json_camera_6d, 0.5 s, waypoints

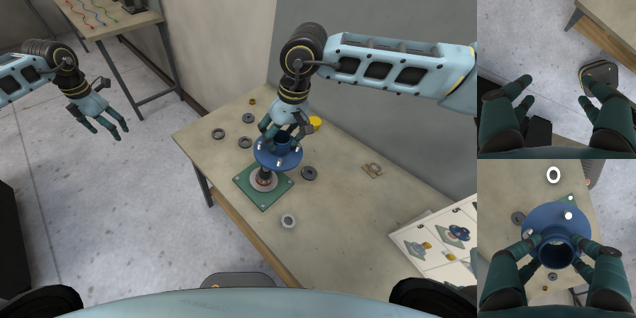R 109 -51 496, 0 58 81, -96 22 -15, 39, tips 19 -27 130, 19 28 131, -19 27 131, -19 -27 131. L -402 -92 593, 0 57 82, 94 27 -19, 71, tips 19 44 131, 19 -43 131, -19 -44 131, -19 44 131. Base. Camera 621, 0 -57 -82
{"right": {"position": [0.109, -0.051, 0.496], "rotation": [0.265, 0.785, -0.560, -0.964, 0.218, -0.150], "gripper": 0.039, "thumb": [0.019, -0.027, 0.130], "index": [0.019, 0.028, 0.131], "middle": [-0.019, 0.027, 0.131], "ring": [-0.019, -0.027, 0.131]}, "left": {"position": [-0.402, -0.092, 0.593], "rotation": [0.328, -0.776, 0.538, 0.945, 0.268, -0.189], "gripper": 0.071, "thumb": [0.019, 0.044, 0.131], "index": [0.019, -0.043, 0.131], "middle": [-0.019, -0.044, 0.131], "ring": [-0.019, 0.044, 0.131]}, "base": [0.000, 0.000, 0.000]}

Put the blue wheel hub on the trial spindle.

{"right": {"position": [0.090, -0.047, 0.507], "rotation": [0.265, 0.789, -0.554, -0.964, 0.215, -0.155], "gripper": 0.024, "thumb": [0.019, -0.002, 0.121], "index": [0.019, -0.009, 0.114], "middle": [-0.019, -0.008, 0.114], "ring": [-0.019, 0.010, 0.113]}, "left": {"position": [-0.402, -0.092, 0.592], "rotation": [0.328, -0.777, 0.538, 0.945, 0.267, -0.190], "gripper": 0.072, "thumb": [0.019, 0.044, 0.131], "index": [0.019, -0.044, 0.131], "middle": [-0.019, -0.044, 0.131], "ring": [-0.019, 0.045, 0.131]}, "base": [0.000, 0.000, 0.000]}
